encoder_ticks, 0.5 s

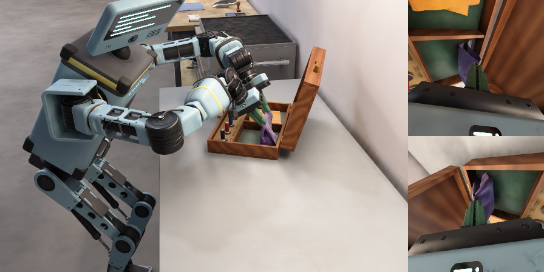R joints 122 25 -80 96 62 -74 -18, 637 -44 116, 57 24 -79, -82 8 -57, 2. L joints 129 29 -90 93 75 -61 -32, 646 52 116, 52 -34 -78, 81 -9 58, 2. Torso joints 338. Base. Camera 724 -1434 794, -18 87 -47, 98 19 -4
3431,2337,1143,3138,2759,1202,1844,2,3513,2378,1030,3109,2901,1354,1682,2,338,0,0,2048

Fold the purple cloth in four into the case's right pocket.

3419,2339,1151,3145,2803,1181,1849,0,3505,2382,1033,3118,2944,1324,1680,0,338,0,0,2048
